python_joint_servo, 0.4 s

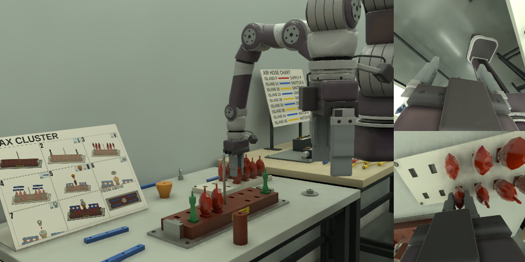R joints 44 42 32 91 1 15 -4, 328 -449 882, 0 0 -100, -66 -75 0, 24. L joints 51 0 25 119 1 35 -52, 240 408 1093, 1 -1 -100, 0 -100 1, 94. Torso joints 808. Base. Camera 425 1041 1222, 3 -99 -12, -100 -3 -3
right.servo_j([0.773, 0.737, 0.557, 1.589, 0.012, 0.255, -0.062])
right.gripper.move(0.024)
left.servo_j([0.895, 0.002, 0.444, 2.083, 0.018, 0.614, -0.911])
left.gripper.move(0.094)
torso.move(0.808)
base.move(0.000, 0.000, 0.000)

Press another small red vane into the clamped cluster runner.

right.servo_j([0.767, 0.690, 0.555, 1.623, 0.010, 0.269, -0.055])
right.gripper.move(0.000)
left.servo_j([0.897, 0.002, 0.444, 2.083, 0.019, 0.614, -0.913])
